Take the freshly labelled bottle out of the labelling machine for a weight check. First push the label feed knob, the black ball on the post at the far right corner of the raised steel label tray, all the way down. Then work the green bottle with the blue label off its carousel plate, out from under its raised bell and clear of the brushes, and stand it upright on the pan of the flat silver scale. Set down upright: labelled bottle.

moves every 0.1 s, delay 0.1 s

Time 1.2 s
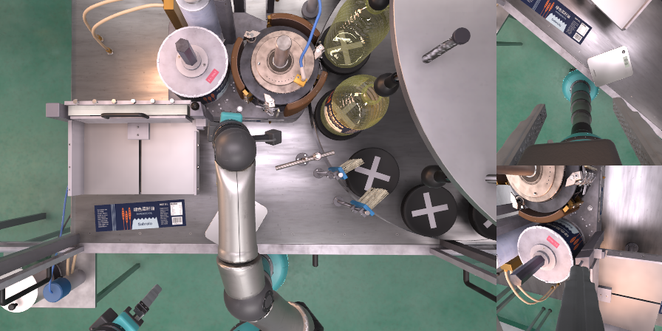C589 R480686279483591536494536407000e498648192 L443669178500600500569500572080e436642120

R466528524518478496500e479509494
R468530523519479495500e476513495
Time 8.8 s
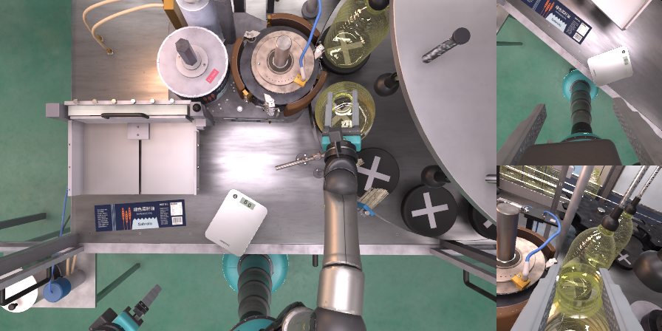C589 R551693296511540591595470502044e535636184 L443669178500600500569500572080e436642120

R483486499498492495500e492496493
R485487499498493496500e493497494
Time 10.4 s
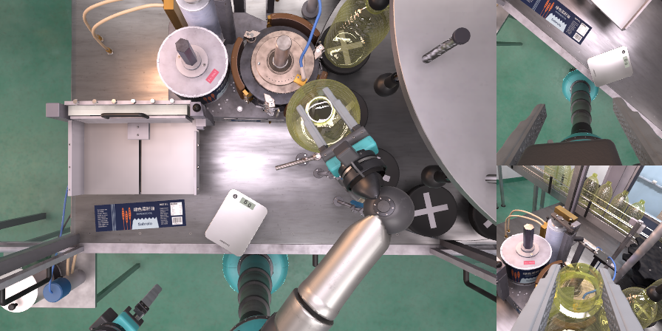C589 R525648281457548576579480557044e514634179 L443669179500600500569500572080e436642120

R484485460496478510500e514498501
R483495461497477509500e514498500
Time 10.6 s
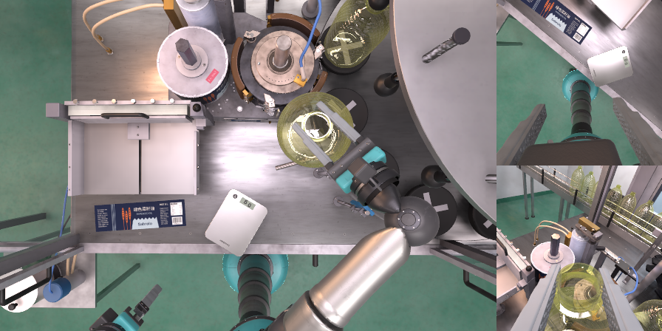C589 R522643272442547567571489570044e517634179 L443669179500600500569501572080e436642120

R481500463497476507500e516498499
R479503466498475505500e516499500
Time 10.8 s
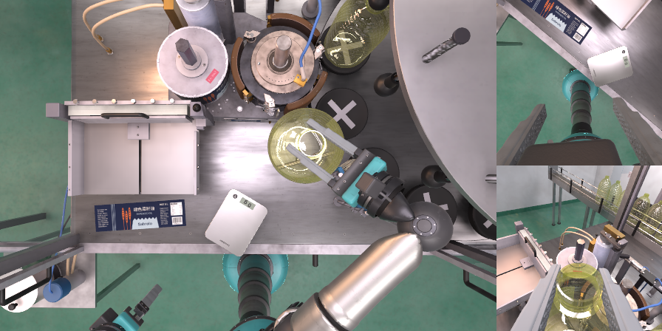C589 R518642263429545554559495581044e520634179 L443669179500600500569500572080e436642120

R478506469498475503500e513500502
R478509470498475502500
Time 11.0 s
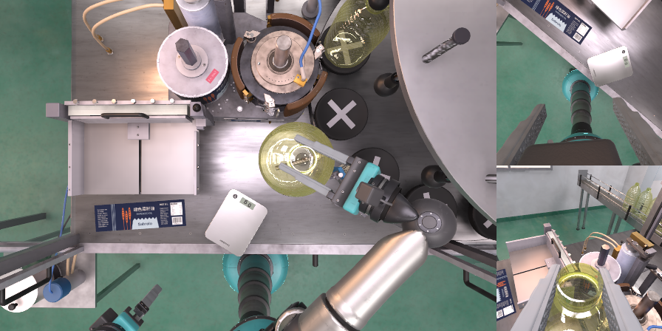C589 R514643256419544539543498590044e523633179 L443669178500600500569500572080e436642120

R477512470498475502500
R477516468498475502500e504500501
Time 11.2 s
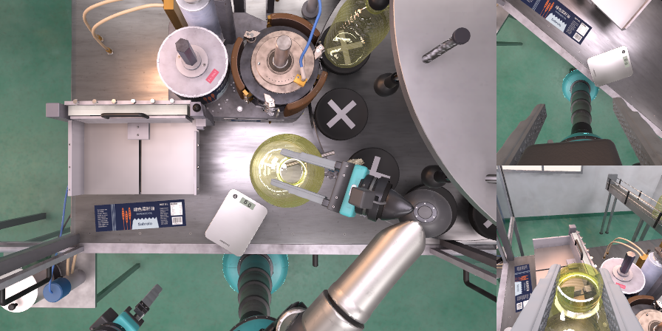C589 R509646249413544523525500597044e525633180 L443669179500600500569501572080e436642120

R477520467499476501500e508498495
R477525465499476500500e509497493
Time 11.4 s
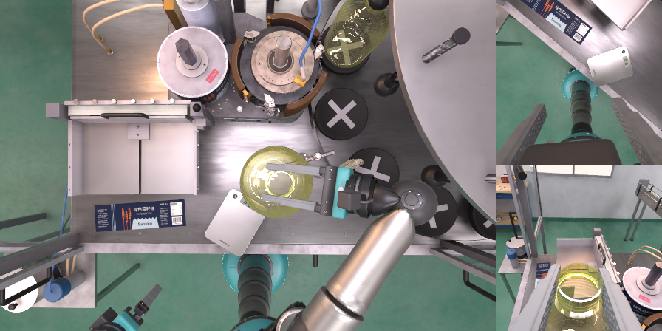C589 R504650242410543505507502600044e525633180 L443669179500600500569501572080e436642120

R477531464499476500500e506498495
R477537465499477500500e500499499
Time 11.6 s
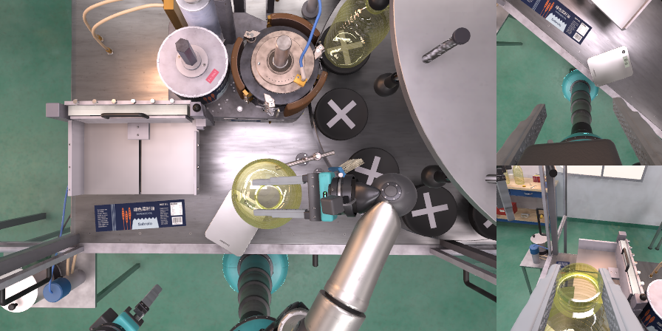C589 R499656234410542489489502599044e527633178 L443669178500600500569501572080e436642120

R478542467499478500500e493501504
R480545470500480500500e489503508
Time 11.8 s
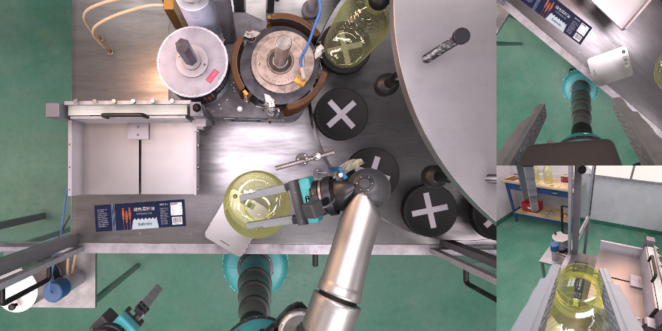C589 R494664227413542473472503596044e527632178 L443669179500600500569501572080e436642120

R482547473500482500500e487505510
R484548474500484500500e487506512
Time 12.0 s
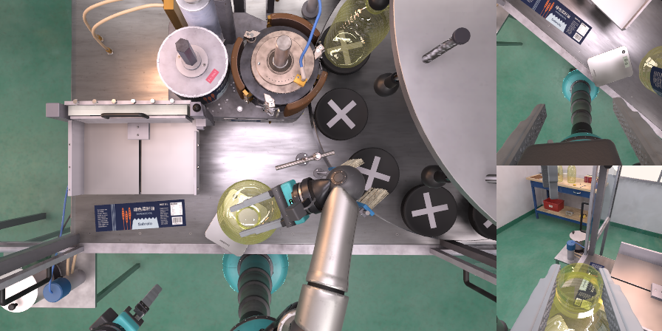C589 R490674220418541461458502591044e525633179 L443669179500600500569501572080e436642120

R485549475500485500500e487507512
R486549474501487499500e486507512
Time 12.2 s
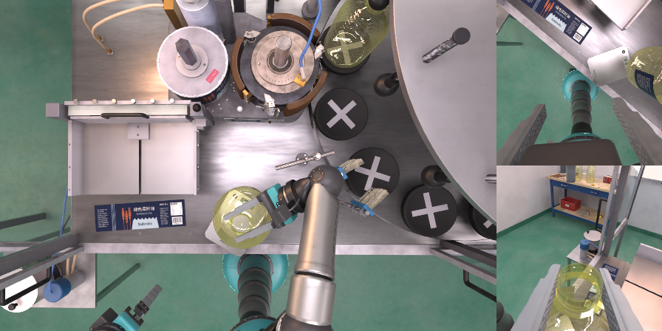C589 R486685215423541451447502585044e522634181 L443669179500600500569501572080e436642120

R486548473501488499500e485507511
R487547471501490499500
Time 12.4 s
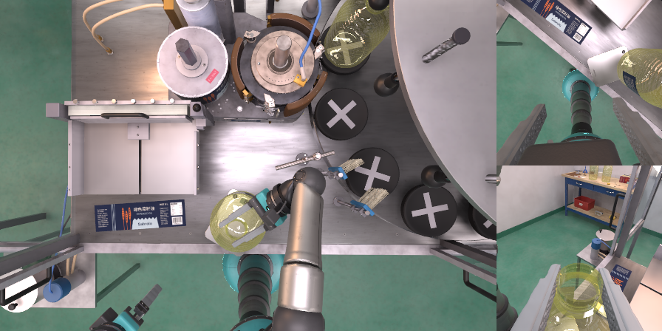C589 R484693210427541446441502581044e519636184 L443669179500600500569501572080e436642120

R488546470501491500500
R489546471501493500500e471513511
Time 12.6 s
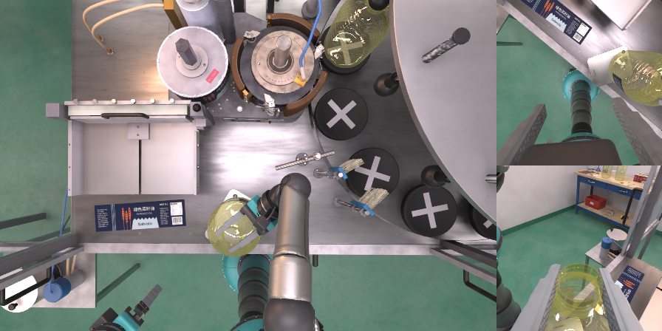C589 R480706202432541439434501575044e516637186 L443669179500600500569501572080e436642120

R490546472501494499500
R491542476501496499500
